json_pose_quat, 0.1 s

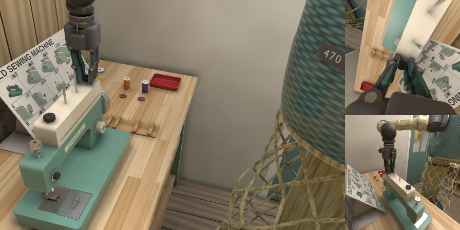R 474 -510 272, 0 0 -100, 85 -53 0, 22. Base. Camera 634 266 694, -41 -70 -58, -89 45 9
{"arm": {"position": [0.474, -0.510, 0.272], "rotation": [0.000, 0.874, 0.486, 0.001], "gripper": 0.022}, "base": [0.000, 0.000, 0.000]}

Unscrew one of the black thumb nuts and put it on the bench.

{"arm": {"position": [0.473, -0.510, 0.273], "rotation": [0.001, 0.874, 0.487, 0.000], "gripper": 0.012}}
